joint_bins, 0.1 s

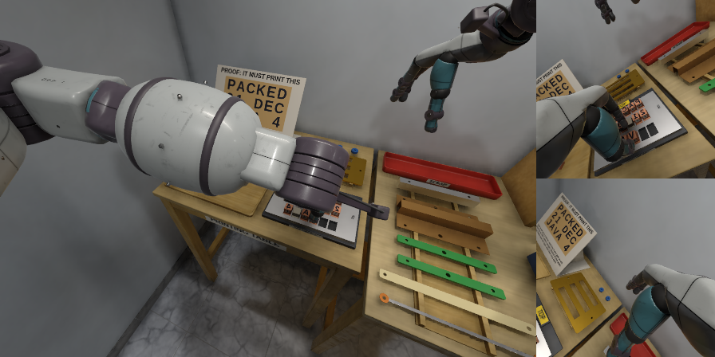R joints 88 64 -28 119 -115 95 -142, 685 -369 253, 0 0 -100, 100 0 0, 119, tips 21 -14 152, 30 130 154, 6 130 154. L joints 127 21 -100 131 48 -81 93, 539 -137 73, 2 0 -100, -92 39 -2, 14, tips 21 -33 153, 23 -83 155, 9 -54 92. Torso joints 338. Base. Head -3 46. Camera 244 -4 488, 70 -3 -72, -5 -100 0

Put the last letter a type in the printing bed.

128 128 128 128 128 128 128 255 128 128 128 128 128 128 128 128 128 129 132 128 128 130 135 119 21 128 126 128 128 130 128 128 128 128 128 128 128 128 128 128
